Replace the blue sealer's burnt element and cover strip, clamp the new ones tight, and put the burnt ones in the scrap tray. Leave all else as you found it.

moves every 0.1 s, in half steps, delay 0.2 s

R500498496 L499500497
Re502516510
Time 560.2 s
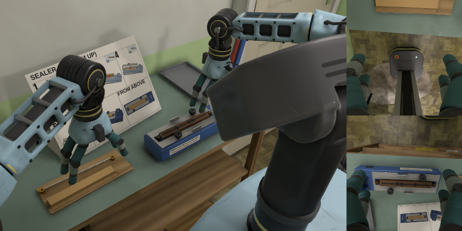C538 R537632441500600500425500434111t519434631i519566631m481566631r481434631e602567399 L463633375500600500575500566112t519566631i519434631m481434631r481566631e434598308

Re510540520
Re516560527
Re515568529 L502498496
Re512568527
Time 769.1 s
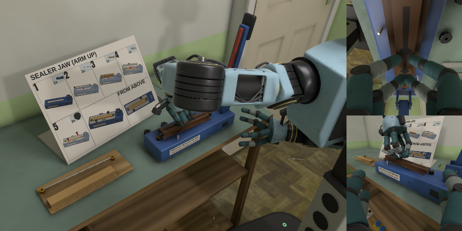C538 R568667449402502519519499598111t519434631i519566631m481566631r481434631e698666435 L518665457527594520439500579010t518514629i519488629m481496631r481507631e518582377

L502484501t500496498r500484492
Li500507497
L502498501m500516491
Li500508497
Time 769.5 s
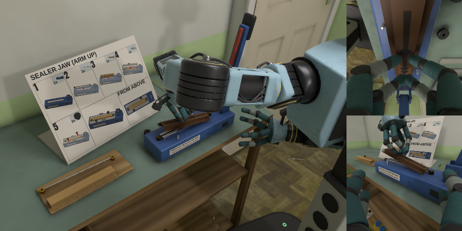C538 R568667449402502519519499598111t519434631i519566631m481566631r481434631e698666435 L518661456527594521439500579009t518514629i519489629m481496631r481507631e520581376

hold
Lt500496499
L503502499
L503506499
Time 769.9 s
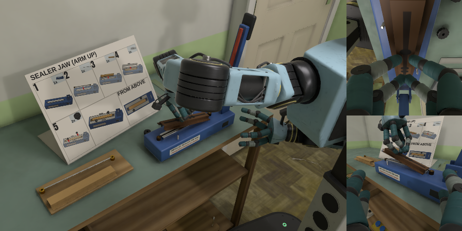C538 R568667449402502519519499598111t519434631i519566631m481566631r481434631e698666435 L518661456527594521439500579008t518514629i519489629m481496631r481507631e520581376

L503510499
L502512501
L502512501
L502510501
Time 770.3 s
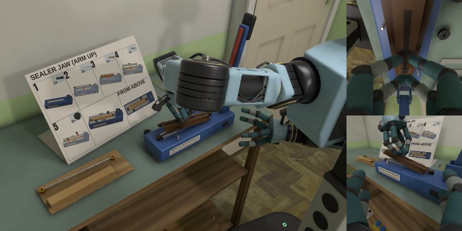C538 R568667449402502519519499598111t519434631i519566631m481566631r481434631e698666435 L518662456527594520439500579008t518514629i519490628m481496631r481507631e520581376

L503510499
L502510501
L502510501
L502510501
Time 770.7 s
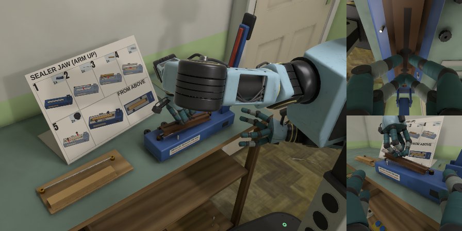C538 R568667449402502519519499598111t519434631i519566631m481566631r481434631e698666435 L518664456527594520439500579008t518514629i519490628m481496631r481507631e519581377

L502510501
L503508499
L503508499
L502506501
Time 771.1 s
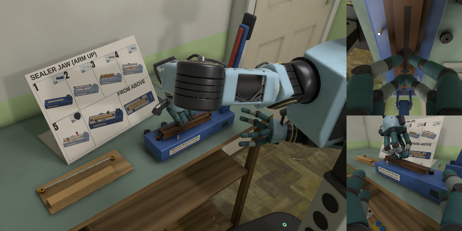C538 R568667449402502519519499598111t519434631i519566631m481566631r481434631e698666435 L518666456527594521439500579008t518514629i519490628m481496631r481507631e518582377

L502506501
L500504500
L500504500
L500504500
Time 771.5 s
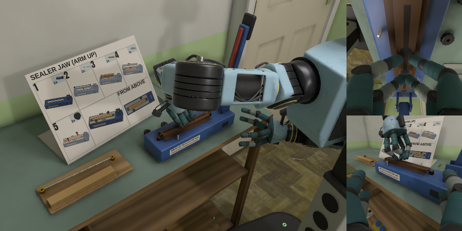C538 R568667449402502519519499598111t519434631i519566631m481566631r481434631e698666435 L518667456527594520439500579008t518514629i519490628m481496631r481507631e518582378

L502504501
L502504501
hold
L502498501
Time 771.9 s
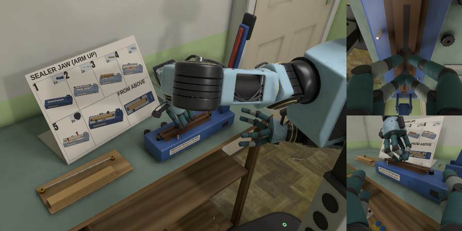C538 R568667449402502519519499598111t519434631i519566631m481566631r481434631e698666435 L518668456527594521439500579008t518514629i519490629m481496631r481507631e518582378

hold
hold
hold
hold
hold
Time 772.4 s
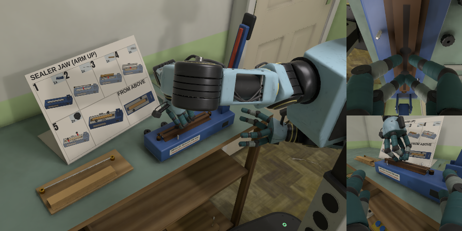C538 R568667449402502519519499598111t519434631i519566631m481566631r481434631e698666435 L518668456527594520439500579008t518514629i519489629m481496631r481507631e518582378

hold
L502500501t500497499i500504498m500512493r500487494
Lt500503501i500497501m500498498r500500498
Lt500509502i500488502m500484500r500514500
Lt500511502i500486502m500480500r500518500
Lt500511502
Lt500505500i500494501
Lm500496500
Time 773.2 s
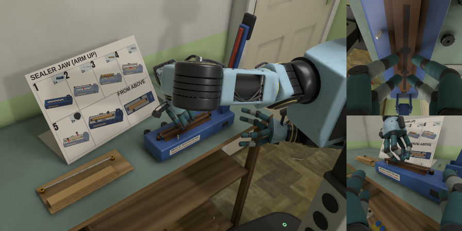C538 R568667449402502519519499598111t519434631i519566631m481566631r481434631e698666435 L518668456527594521439500579023t518520631i519482630m481485631r481516631e518582378

Lr500501500
L502498501497500505500t500499500
L504498502492500512500
L505500503487500518500
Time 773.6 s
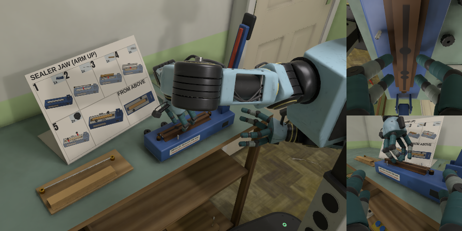C538 R568667449402502519519499598111t519434631i519566631m481566631r481434631e698666435 L518668456527594520439500579033t518525631i519476631m481476631r481525631e517583378

L505502503483500523500
L505504503480500524500
L504506502479500526500
L504510502482500525500
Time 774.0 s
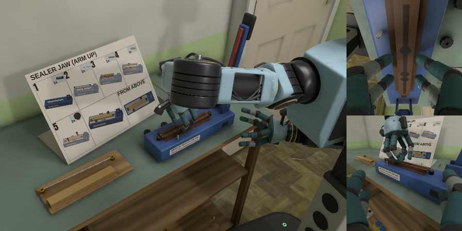C538 R568667449402502519519499598111t519434631i519566631m481566631r481434631e698666435 L518668456519597515439500579033t518524631i519476631m481476631r481525631e516582380

L504512502483500523500
L504510502487500518500
hold
hold
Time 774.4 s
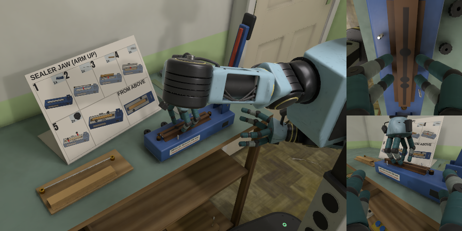C538 R568667449402502519519499598111t519434631i519566631m481566631r481434631e698666435 L518670456505600503439500579032t518524631i519476631m481476631r481525631e513585384

hold
hold
hold
L502500501
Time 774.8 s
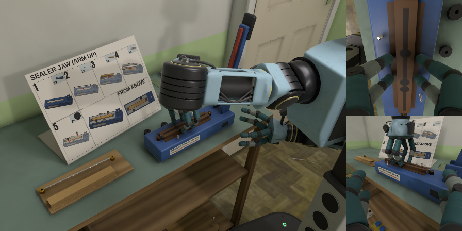C538 R568667449402502519519499598111t519434631i519566631m481566631r481434631e698666435 L518671456500600500439500579032t518524631i519476631m481476631r481525631e511587386

L502502501
hold
L500504500
L501504498
hold
L503502499
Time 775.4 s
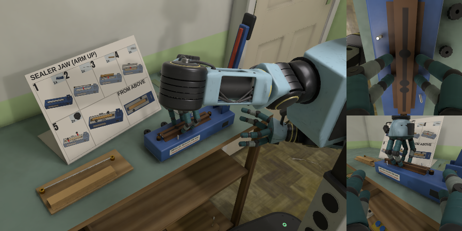C538 R568667449402502519519499598111t519434631i519566631m481566631r481434631e698666435 L518671457500600500439500579032t518524631i519476631m481476631r481525631e511588386

L503504499
hold
hold
L502498501
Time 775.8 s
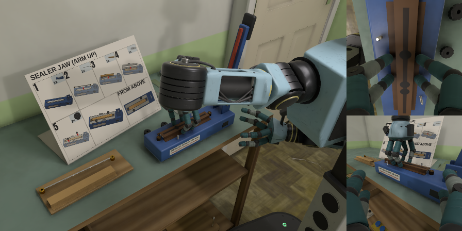C538 R568667449402502519519499598111t519434631i519566631m481566631r481434631e698666435 L518672456500600500439500579032t518524631i519476631m481476631r481525631e511588386

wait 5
Lt500496500i500505500m500505500r500496500
hold
Lt500495500i500505500r500496500
Lt500499500i500501500m500501500r500499500
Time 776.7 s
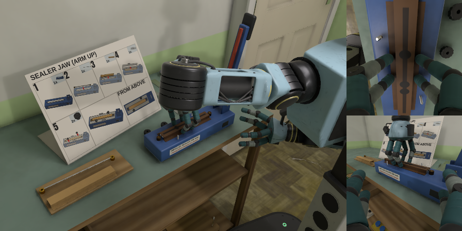C538 R568667449402502519519499598111t519434631i519566631m481566631r481434631e698666435 L518672456500600500439500579029t518523631i519477631m481477631r481523631e511588386

Lt500496499i500506498m500506498r500494499
Lt500493497i500512496m500511496r500489496
Lt500491497i500515495m500514495r500486496
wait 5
L503498499
L503494499
L503490499
L503486499
L502482501
L502478501
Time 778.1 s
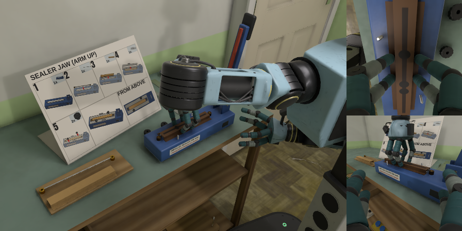C538 R568667449402502519519499598111t519434631i519566631m481566631r481434631e698666435 L518671456500600500439500579028t518522631i519478631m481478631r481522631e511587386

L502474501
L503472499
L502470501
L504472502
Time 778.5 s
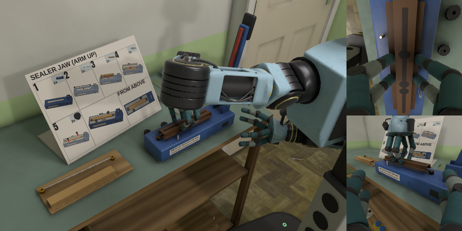C538 R568667449402502519519499598111t519434631i519566631m481566631r481434631e698666435 L518668456500600500439500579028t518522631i519478631m481478631r481522631e512586385

L502480501
hold
L502496501
L502498501
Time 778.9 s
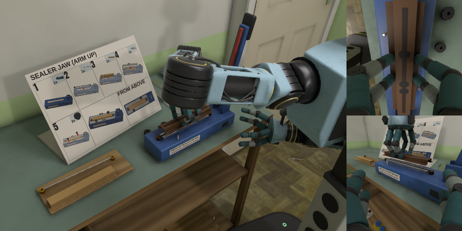C538 R568667449402502519519499598111t519434631i519566631m481566631r481434631e698666435 L518664456500600500439500579028t518522631i519478631m481478631r481522631e513585384

hold
hold
L492494516500494500500
L482490534500488500500
L473486549500482500500
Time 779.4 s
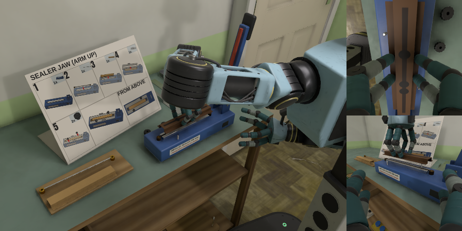C538 R568667449402502519519499598111t519434631i519566631m481566631r481434631e698666435 L518663457500600500439500579028t518522631i519478631m481478631r481522631e513585384

L470486555500480500500
L476490553500478500500
L480494548500476500500
L487496542499472502500
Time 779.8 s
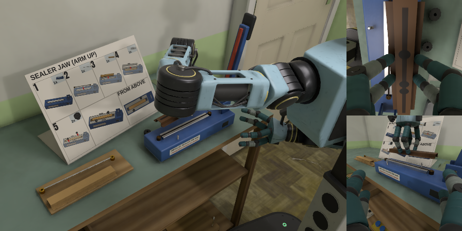C538 R568667449402502519519499598111t519434631i519566631m481566631r481434631e698666435 L514661464500600500431500572028t518522631i519478631m481478631r481522631e509593389

L490498540501470503500
L494498537501468503500
L496498538501466503500
L499498535499464502500
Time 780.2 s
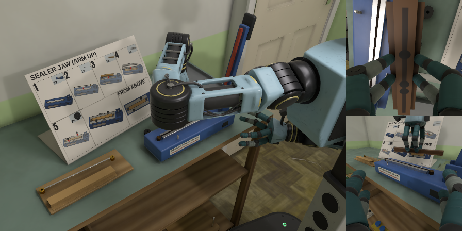C538 R568667449402502519519499598111t519434631i519566631m481566631r481434631e698666435 L511661472500600500420501560028t518522631i519478631m481478631r481522631e506607395

L502500534500462500500
L502502534500462500500
L505502533502462501500
L504500535501462503500
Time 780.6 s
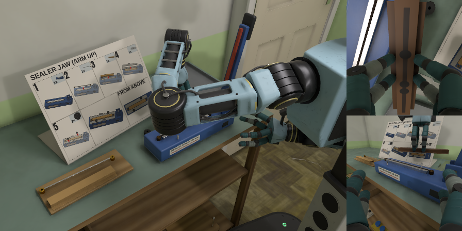C538 R568667450402502519519499598111t519434631i519566631m481566631r481434631e698666435 L510661478500600499409501542025t518520630i519479631m481478631r481522631e505617402

L504500535501462503500
L505498537500460500500e503520541
L505500537500460500500
L507500543502460501500e502510543
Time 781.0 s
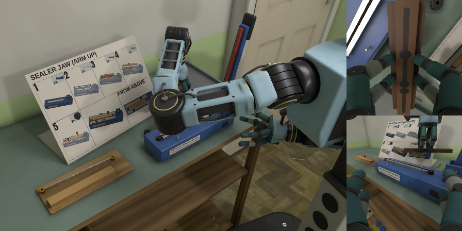C538 R568667450402502519519499598111t519434631i519566631m481566631r481434631e698666435 L510661484500600500402500520025t518520630i519479631m481478631r481522631e506623409

L507502547502462501500e502506547
L510504551502462501500e503502550
L510506553499462502500e505498551
L512508554499462502500
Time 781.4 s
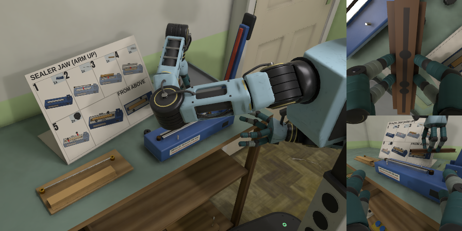C538 R568667450402502519519499598111t519434631i519566631m481566631r481434631e698666435 L511662491500600500400500497025t518520630i519479631m481478631r481522631e506625417

L513508557502462501500e509502553
L513508557502464501500
L515508558502464501500
L518508557502466501500
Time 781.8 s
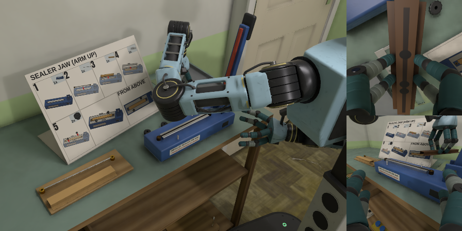C538 R568667450402502519519499598111t519434631i519566631m481566631r481434631e698665434 L512663501500600499403500474025t518520630i519479631m481478631r481522631e508626426

L518510557502470501500
L520512556502476501500
L521514558502482501500
L525512560501486503500
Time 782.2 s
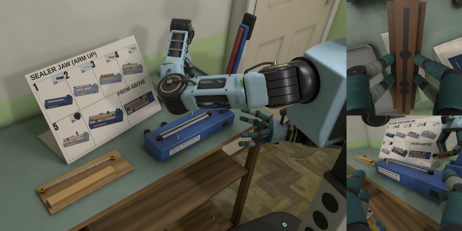C538 R568667450402502519519499598111t519434631i519566631m481566631r481434631e698666435 L515665511501600499410500456025t518520630i519479631m481478631r481522631e511627436

L528512559501488503500
L528510559502488501500
L527510552502490501500
L519506535
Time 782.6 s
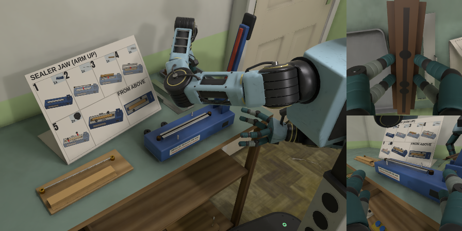C538 R568667450402502519519499598111t519434631i519566631m481566631r481434631e698666435 L519668521500600499415499448025t518520630i519479631m481478631r481522631e515628446

hold
hold
L502498501502500501500
hold
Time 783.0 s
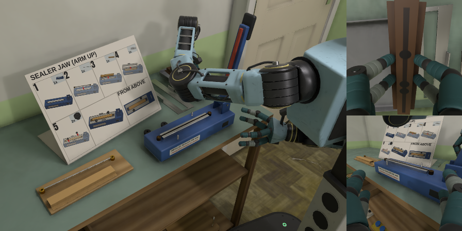C538 R568667450402502519519499598111t519434631i519566631m481566631r481434631e698666435 L521669527500600499417500445025t518520630i519479631m481478631r481522631e519628452

hold
L513500510
L523500522
L531502532
L535504538
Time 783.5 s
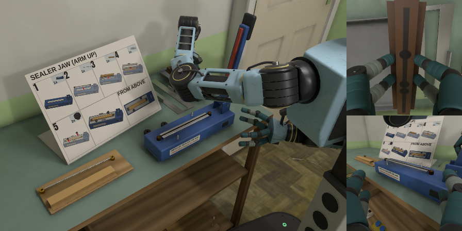C538 R568667450402502519519499598111t519434631i519566631m481566631r481434631e698666435 L522669528500600500417500445025t518520630i519479631m481478631r481522631e520628453

L535506538
L532510539
L531512538
L530516540
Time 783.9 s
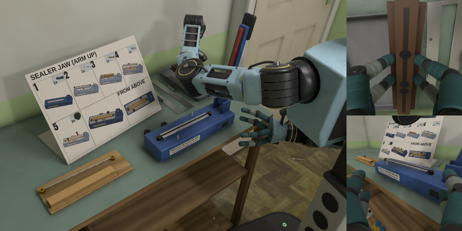C538 R568667450402502519519499598111t519434631i519566631m481566631r481434631e698666435 L527670535500600499417500445025t518520630i519479631m481478631r481522631e524627459

L527522541
L524530538
L517534530
L511538518
